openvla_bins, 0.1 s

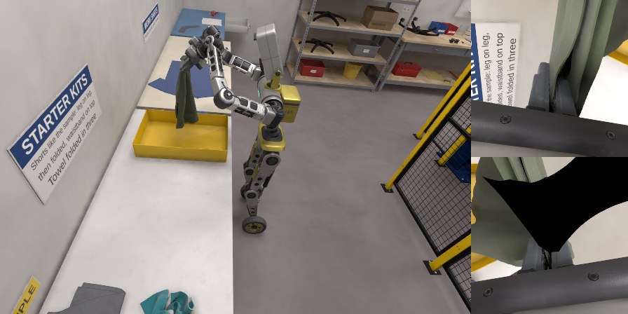R -277 -546 1462, -75 63 20, -62 -57 -53, 6. L -278 -463 1370, -79 48 39, 62 58 53, 4. Base. Camera 2010, 11 -72 -68

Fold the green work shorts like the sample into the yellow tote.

128 128 128 128 128 128 10 128 128 128 128 128 128 11 128 128 128
